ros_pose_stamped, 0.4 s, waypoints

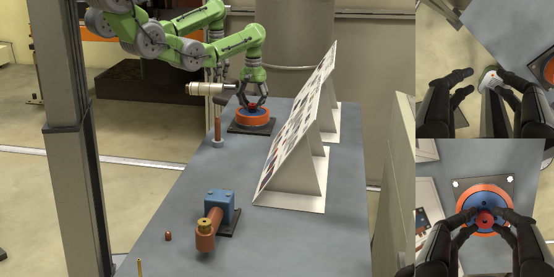R 519 140 89, 0 0 -100, -92 39 0, 25, tips 18 -20 147, 18 21 147, -18 21 146, -18 -21 147. L 410 387 140, 0 0 -100, 43 -90 0, 40, tips 18 28 147, 18 -28 146, -18 -28 146, -18 27 146. Base. Camera 243 -1494 699, 6 91 -41, 100 -8 -2
right_pose: {position: {x: 0.5190, y: 0.1403, z: 0.0887}, orientation: {x: 0.552, y: -0.834, z: 0.002, w: 0.002}}
right_gripper: {position: 0.0253}
right_thumb: {thumb_x: 0.0182, thumb_y: -0.0202, thumb_z: 0.1469}
right_index: {index_x: 0.0184, index_y: 0.0211, index_z: 0.1465}
right_middle: {middle_x: -0.0184, middle_y: 0.0209, middle_z: 0.1465}
right_ring: {ring_x: -0.0184, ring_y: -0.0206, ring_z: 0.1468}
left_pose: {position: {x: 0.4096, y: 0.3874, z: 0.1401}, orientation: {x: 0.975, y: 0.222, z: -0.001, w: 0.002}}
left_gripper: {position: 0.0400}
left_thumb: {thumb_x: 0.0184, thumb_y: 0.0282, thumb_z: 0.1467}
left_index: {index_x: 0.0184, index_y: -0.0278, index_z: 0.1465}
left_middle: {middle_x: -0.0184, middle_y: -0.0277, middle_z: 0.1463}
left_ring: {ring_x: -0.0184, ring_y: 0.0274, ring_z: 0.1465}
base: {forward: 0.0000, left: 0.0000, turn_left: 0.000}

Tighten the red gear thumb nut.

right_pose: {position: {x: 0.5186, y: 0.1406, z: 0.0887}, orientation: {x: 0.863, y: -0.506, z: -0.002, w: 0.002}}
right_gripper: {position: 0.0254}
right_thumb: {thumb_x: 0.0186, thumb_y: -0.0209, thumb_z: 0.1460}
right_index: {index_x: 0.0184, index_y: 0.0216, index_z: 0.1467}
right_middle: {middle_x: -0.0184, middle_y: 0.0208, middle_z: 0.1464}
right_ring: {ring_x: -0.0184, ring_y: -0.0209, ring_z: 0.1469}
left_pose: {position: {x: 0.4097, y: 0.3874, z: 0.1402}, orientation: {x: 0.975, y: 0.222, z: -0.001, w: 0.001}}
left_gripper: {position: 0.0403}
left_thumb: {thumb_x: 0.0184, thumb_y: 0.0289, thumb_z: 0.1469}
left_index: {index_x: 0.0184, index_y: -0.0283, index_z: 0.1467}
left_middle: {middle_x: -0.0184, middle_y: -0.0274, middle_z: 0.1464}
left_ring: {ring_x: -0.0184, ring_y: 0.0271, ring_z: 0.1460}
